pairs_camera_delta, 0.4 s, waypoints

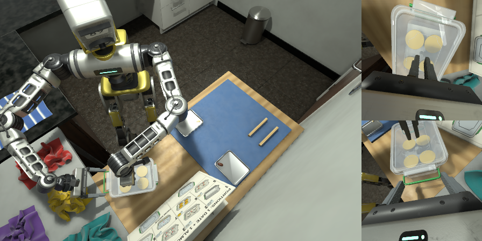R -348 276 867, 76 19 62, 15 88 -45, 95. L -211 243 853, 1 46 89, 16 88 -45, 13. Base. Camera 960, -1 -45 -89

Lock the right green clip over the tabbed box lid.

R: position x=+3 y=-4 z=-8 rotation rx=+0.1 ry=+0.2 rz=-0.1 grip=-2 | L: position x=+1 y=+2 z=+6 rotation rx=+0.3 ry=+0.1 rz=+0.1 grip=+1 | base forward=+0 left=+0 turn_left=+0.0
